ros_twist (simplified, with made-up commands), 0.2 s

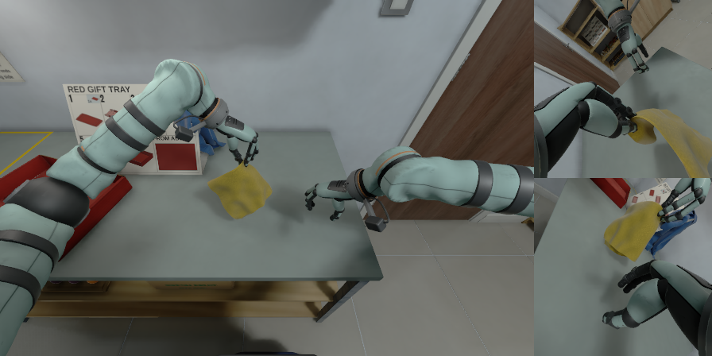R 456 -132 901, 0 1 -100, 58 82 1, 44, tips 12 11 105, 18 68 105, 4 67 106. L 544 52 986, 0 0 -100, -8 100 0, 0, tips 13 -30 105, 22 -40 105, 5 -43 107. Base. Head 0 36. Camera 178 -1 1315, 68 0 -73, 0 -100 0

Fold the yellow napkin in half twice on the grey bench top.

right_twist: {linear: {x: 0.002, y: 0.000, z: 0.000}, angular: {x: 0.00, y: 0.00, z: 0.00}}
right_gripper: {position: 0.044}
right_thumb: {thumb_x: 0.000, thumb_y: 0.000, thumb_z: 0.000}
right_index: {index_x: 0.000, index_y: 0.000, index_z: 0.000}
right_middle: {middle_x: 0.000, middle_y: 0.000, middle_z: 0.000}
left_twist: {linear: {x: -0.005, y: -0.028, z: 0.002}, angular: {x: 0.00, y: -0.26, z: -0.04}}
left_gripper: {position: 0.000}
left_thumb: {thumb_x: 0.000, thumb_y: 0.000, thumb_z: 0.000}
left_index: {index_x: 0.000, index_y: 0.000, index_z: 0.000}
left_middle: {middle_x: 0.000, middle_y: 0.000, middle_z: 0.000}
cmd_vel: {linear: {x: 0.000, y: 0.000}, angular: {z: 0.00}}
head: {pan: 0.00, tilt: 0.00}
